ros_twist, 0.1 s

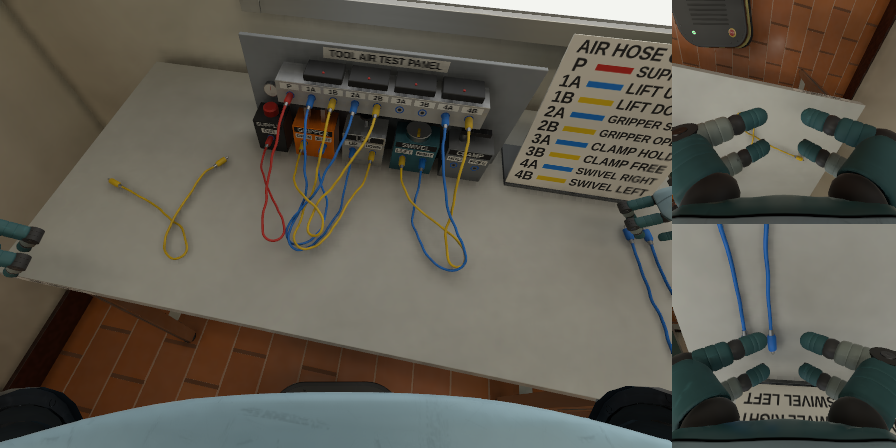R 430 -597 52, -1 1 -100, 10 100 1, 28, tips 19 -22 109, 19 22 109, -19 23 109, -19 -22 109. L 304 451 192, 0 0 -100, 0 100 0, 28, tips 19 22 109, 19 -22 109, -19 -22 109, -19 22 109. Base. Head 0 60. Camera 119 -1 615, 51 0 -86, 0 -100 0

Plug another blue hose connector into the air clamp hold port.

right_twist: {linear: {x: -0.007, y: -0.016, z: -0.022}, angular: {x: 0.00, y: 0.00, z: 0.00}}
right_gripper: {position: 0.028}
right_thumb: {thumb_x: 0.000, thumb_y: 0.000, thumb_z: 0.000}
right_index: {index_x: 0.000, index_y: 0.000, index_z: 0.000}
right_middle: {middle_x: 0.000, middle_y: 0.000, middle_z: 0.000}
right_ring: {ring_x: 0.000, ring_y: 0.000, ring_z: 0.000}
left_twist: {linear: {x: 0.000, y: 0.000, z: 0.000}, angular: {x: 0.00, y: 0.00, z: 0.00}}
left_gripper: {position: 0.029}
left_thumb: {thumb_x: 0.000, thumb_y: 0.000, thumb_z: 0.000}
left_index: {index_x: 0.000, index_y: 0.000, index_z: 0.000}
left_middle: {middle_x: 0.000, middle_y: 0.000, middle_z: 0.000}
left_ring: {ring_x: 0.000, ring_y: 0.000, ring_z: 0.000}
cmd_vel: {linear: {x: 0.000, y: 0.000}, angular: {z: 0.00}}
head: {pan: 0.00, tilt: 0.00}
